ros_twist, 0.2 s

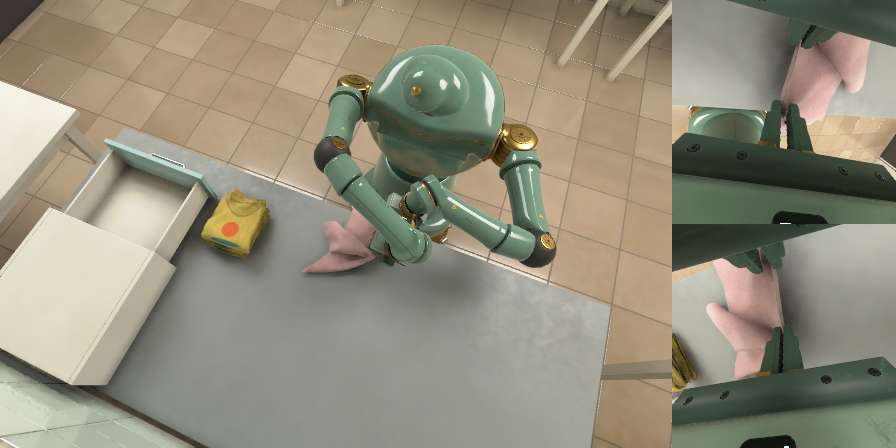R 566 -3 52, -14 -35 -92, -3 93 -35, 2. L 484 -5 54, 13 -35 -93, 2 -94 35, 9. Base. Camera 923 42 1060, -35 -17 -92, -39 92 -2

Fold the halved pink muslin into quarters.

right_twist: {linear: {x: -0.004, y: 0.071, z: -0.041}, angular: {x: -0.19, y: 0.02, z: 0.00}}
right_gripper: {position: 0.000}
left_twist: {linear: {x: -0.003, y: 0.071, z: -0.044}, angular: {x: -0.20, y: -0.01, z: 0.00}}
left_gripper: {position: 0.005}
cmd_vel: {linear: {x: 0.000, y: 0.000}, angular: {z: 0.00}}
